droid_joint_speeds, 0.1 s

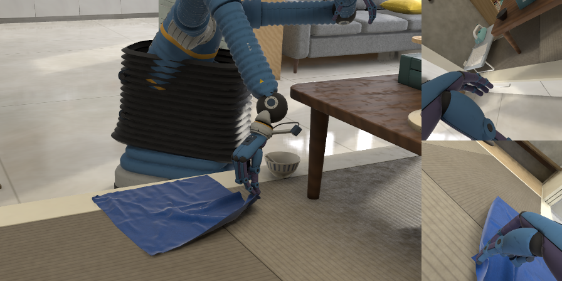R joints -6 130 -27 81 103 -47 132, 595 -994 78, 15 -9 -98, -58 -82 -1, 0, tips 16 28 144, 15 42 143, 6 35 77, -9 35 58. L joints 121 21 -58 114 62 -116 76, 703 -28 426, 0 0 -100, -100 0 0, 116, tips 15 27 139, 23 -111 142, 6 -111 142, -10 -112 137. Torso joints 10. Camera 992 -2520 749, -31 90 -32, 94 33 2

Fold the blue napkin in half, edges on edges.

[0.50, 0.35, -0.54, 0.86, -0.82, 0.42, 1.18, 1.00, 0.000, 0.000, 0.000, 0.000, 0.000, 0.000, 0.000, 0.000, 0.000, 0.000, 0.000, 0.000, 0.00, 0.01, 0.00, 0.01, 0.00, 0.00, 0.00, 0.00, 0.000, 0.000, 0.000, 0.000, 0.000, 0.000, 0.000, 0.000, 0.000, 0.000, 0.000, 0.000, 0.000]
